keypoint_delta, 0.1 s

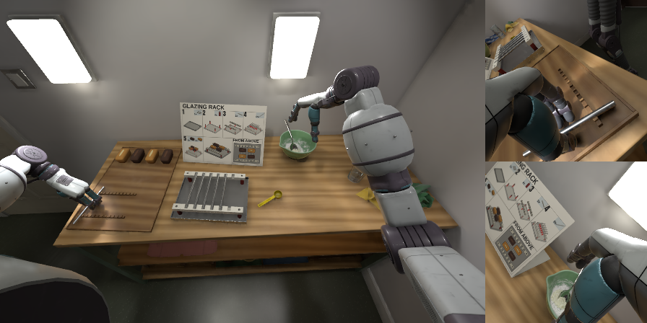R 239 446 600, 0 100 0, -43 0 90, 119, tips 21 -14 152, 30 130 154, 6 130 155. L -652 698 409, 0 100 0, -99 0 17, 18, tips 21 -39 153, 34 -78 154, 9 -77 154. Base. Camera 727, 0 73 68, 100 0 0

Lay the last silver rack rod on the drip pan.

R499499500t500500500i500500500m500500500 L500504500508500499493500501t500496500i500504500m500504500 B500500500
